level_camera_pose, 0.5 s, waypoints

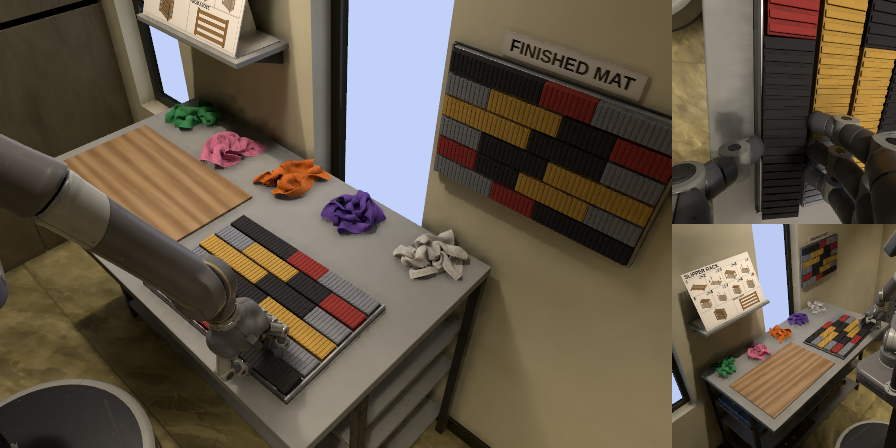R -152 916 641, 19 96 22, 63 -29 72, 40, tips 0 -32 175, 30 31 178, 0 31 178, -30 31 178. Base. Camera 955, 0 66 75, 100 -1 0
R462729410519596522563471572040t500500500i500500500m500500500r500500500 B500500500

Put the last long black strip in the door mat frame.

R462727410519596522562471573060t500490501i500511500m500511500r500511500 B499500500
